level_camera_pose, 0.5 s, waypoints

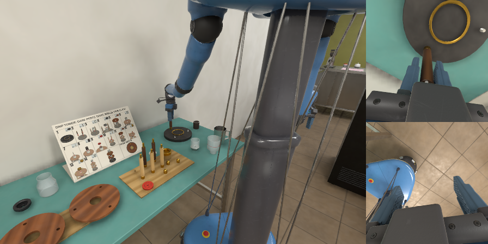R 726 488 1037, 0 100 0, 100 0 8, 94. L -86 549 1290, 0 100 0, -28 0 -96, 29. Base. Camera 662, 0 41 91, 100 -1 0
R681622509500600500600500508094 L479637572500600500472500404029 B500500500

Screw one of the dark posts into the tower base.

L479637573500600500574500432029
